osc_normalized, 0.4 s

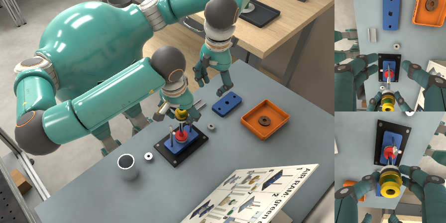R 482 4 152, -6 21 -98, -97 -26 0, 31, tips 0 -25 146, 12 23 147, -12 23 147. L 481 125 180, 0 0 -100, 100 0 0, 42, tips 0 30 146, 12 -29 147, -12 -29 147. Base. Camera 807 -303 749, -48 38 -79, 66 75 -4

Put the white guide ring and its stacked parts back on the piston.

[0.000, 0.001, -0.163, 0.000, 0.000, 0.000, 0.75, 0.000, 0.000, 0.000, 0.000, 0.000, 0.000, 0.000, 0.000, 0.000, -0.002, 0.002, 0.003, 0.000, 0.000, 0.000, 0.65, 0.000, -0.038, -0.006, 0.000, 0.035, -0.005, 0.000, 0.028, -0.005, 0.000, 0.000, 0.000]
